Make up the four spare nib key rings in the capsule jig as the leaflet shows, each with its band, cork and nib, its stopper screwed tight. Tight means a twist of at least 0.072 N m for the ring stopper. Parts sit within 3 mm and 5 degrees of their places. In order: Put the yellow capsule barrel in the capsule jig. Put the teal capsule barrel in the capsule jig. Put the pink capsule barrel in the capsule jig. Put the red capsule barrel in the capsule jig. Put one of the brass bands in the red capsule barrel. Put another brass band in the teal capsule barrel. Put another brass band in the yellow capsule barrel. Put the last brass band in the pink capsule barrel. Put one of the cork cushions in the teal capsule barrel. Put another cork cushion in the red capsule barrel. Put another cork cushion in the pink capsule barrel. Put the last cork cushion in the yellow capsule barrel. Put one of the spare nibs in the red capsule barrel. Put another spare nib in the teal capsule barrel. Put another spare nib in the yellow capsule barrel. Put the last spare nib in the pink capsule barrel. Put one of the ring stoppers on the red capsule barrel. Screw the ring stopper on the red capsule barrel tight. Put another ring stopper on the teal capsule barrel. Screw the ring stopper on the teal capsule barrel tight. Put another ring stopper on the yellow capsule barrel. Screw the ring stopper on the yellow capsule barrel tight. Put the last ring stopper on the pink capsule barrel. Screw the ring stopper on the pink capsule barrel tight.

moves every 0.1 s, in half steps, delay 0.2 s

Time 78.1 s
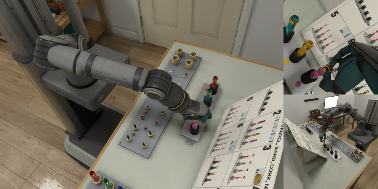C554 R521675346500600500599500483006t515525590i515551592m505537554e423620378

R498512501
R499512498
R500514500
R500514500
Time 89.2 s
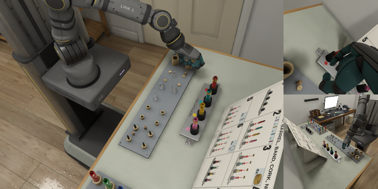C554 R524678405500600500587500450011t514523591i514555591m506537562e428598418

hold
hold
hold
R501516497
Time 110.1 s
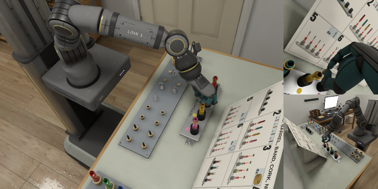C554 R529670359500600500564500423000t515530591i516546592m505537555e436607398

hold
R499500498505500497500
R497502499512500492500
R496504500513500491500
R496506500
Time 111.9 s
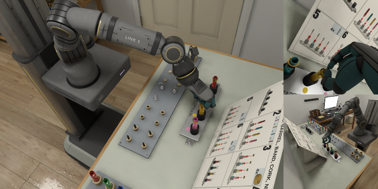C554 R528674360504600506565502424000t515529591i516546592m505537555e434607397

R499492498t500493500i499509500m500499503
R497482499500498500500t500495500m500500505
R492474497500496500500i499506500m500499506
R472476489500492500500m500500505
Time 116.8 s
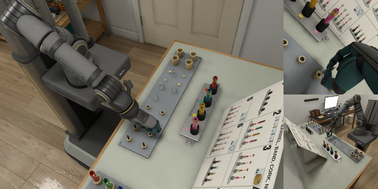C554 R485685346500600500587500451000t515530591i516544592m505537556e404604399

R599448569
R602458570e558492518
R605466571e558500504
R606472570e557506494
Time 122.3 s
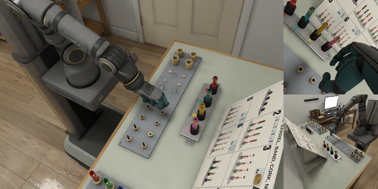C554 R488673360500600500587500451010t515524591i514556592m505536562e402599412

R453552477
R478540491
hold
hold
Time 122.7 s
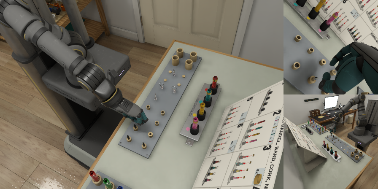C554 R472682353500600500587500451010t515524591i514556592m505536562e392603408

hold
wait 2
R502500499
hold
R502502499
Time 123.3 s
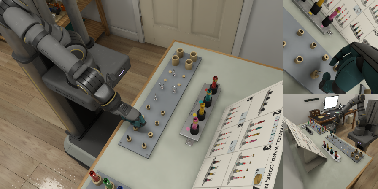C554 R471684353500600500587500450010t515524591i514556592m505536562e392603408

hold
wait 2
R502516499
R503534501
R503546501
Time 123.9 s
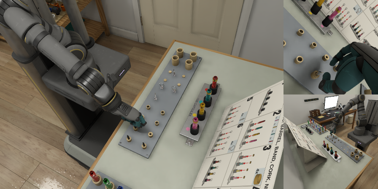C554 R471685353500600500587500450010t515524591i514556592m505536562e393603408

R500544500
R499530498
hold
hold
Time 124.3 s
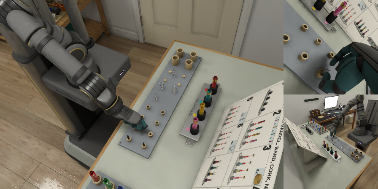C554 R472691353500600500587500450010t515524591i514556592m505536562e395603405

Rt500502500i500497500
Rt500504500i501495500
Ri501495500
Rt500503500i501495500
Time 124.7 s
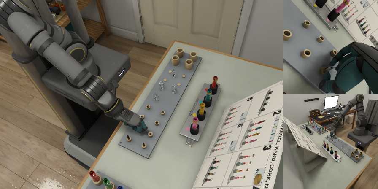C554 R471693353500600500587500450009t515524591i515554592m505536562e396603404

Rt500502500i500495500
Ri500495500
Rt500502500i500495500
Rt500503500i501495500
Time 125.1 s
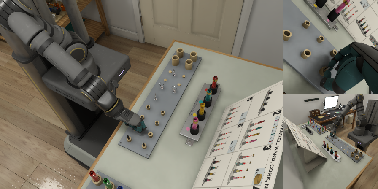C554 R471693353500600500587500450002t515528591i515548592m505536562e396603404

Rt500504499i501496499
Rt500501499i500498499
Rt500502498i500497498m500500498
Rm500500497
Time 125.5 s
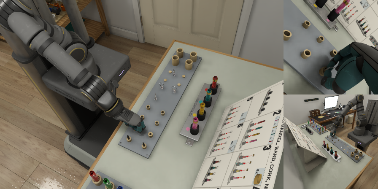C554 R471693353500600500587500450000t515530591i516545593m505536562e396603404

Rt501504498i501496498
Rm500500497
R500498500
R500492500
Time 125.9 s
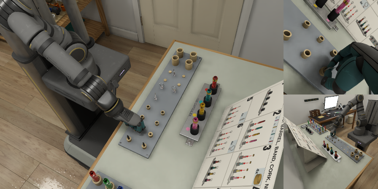C554 R471693353500600500587500450000t515529590i516544592m505537559e396603404

R502480499m500500498
R504462500
R513446503
R538430513
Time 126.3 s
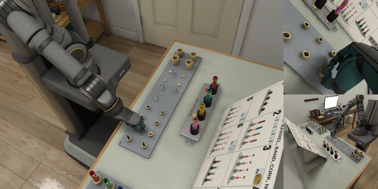C554 R472691353500600500587500450000t515530590i516544592m505537557e395603405

R567420522
R598422531
R615434534
R620450534
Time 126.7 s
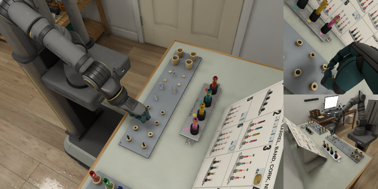C554 R479679355500600500587500450000t515530590i516544592m505537556e396601409

R616460531
R614466530e573498490
R615472532e561510465
R621478536e560520445
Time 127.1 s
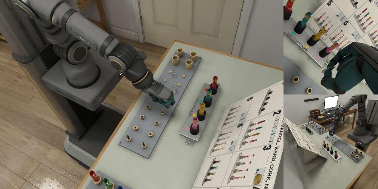C554 R499670361499600501587501450000t515530590i516544592m505537556e411598411

R627486539
R630492540
R619504537
R598514529
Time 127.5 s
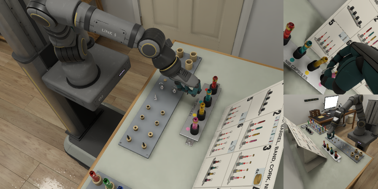C554 R520666367499600501587501450000t515530590i516544592m505537556e422601404

R565524519
R537526511
R515518504
R505508502
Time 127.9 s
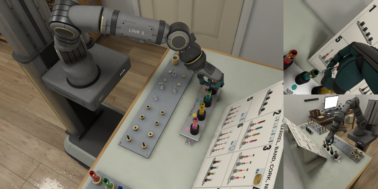C554 R535668371499600501587501450000t515530590i516544592m505537556e436607398

hold
hold
hold
hold
hold
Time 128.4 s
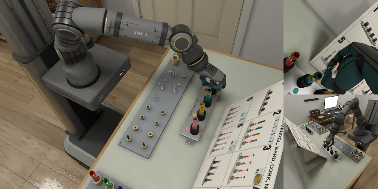C554 R537670372500600500587500450000t515530590i516544592m505537556e437608397

hold
R497500499
R495504498
R492508497
R495512498
R496512500
R500512500
R500510500
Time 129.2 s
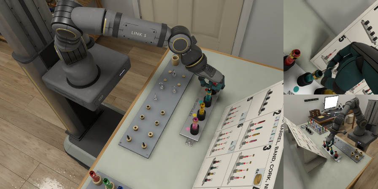C554 R536671372500600500587500450000t515530590i516544592m505537556e437608397

R500508500
R497508499
R497508499
R499508498
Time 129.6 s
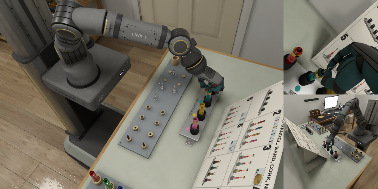C554 R536673372500600500587500450000t515530590i516544592m505537556e437608397

hold
hold
hold
R499500498t500502500i500498499
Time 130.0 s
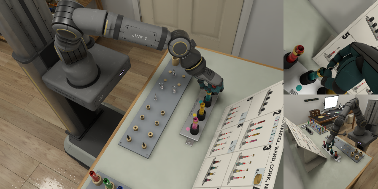C554 R536675372500600500587500450000t515530590i516544592m505537556e437608397

Rt500501500i500499500
Rt500499500i500501500
Rt500499500i500502500
R499498498t500498499i500502499
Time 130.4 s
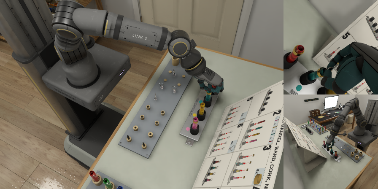C554 R536675372500600500587500450000t515529591i516544592m505537556e437608397

R499494498t500497500i500503500
R495482498t500493500i499509499m500500502
R487470493t500494501i499509500m500500504
R465466479t500497500m500500505
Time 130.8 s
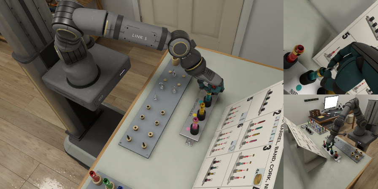C554 R536675372500600500587500450002t515527590i516547592m505537556e437608397

R440470461i499503500
R410482440t500501500m500500502e429476506
R391492429m500500501e420478506
R380502426m500500501
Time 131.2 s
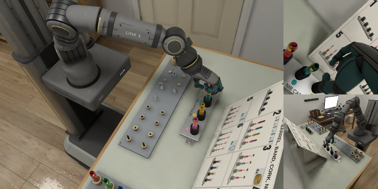C554 R531670369500600500587500450011t515522591i515555592m505536561e432606398

R378508427
R380514426
R381520423
R379526424
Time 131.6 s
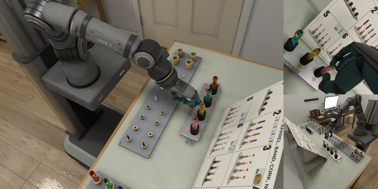C554 R511669357500600500587500450010t515523591i514556592m505536562e419602400

R381532428e423518480
R395544434
R415554442
R444556459
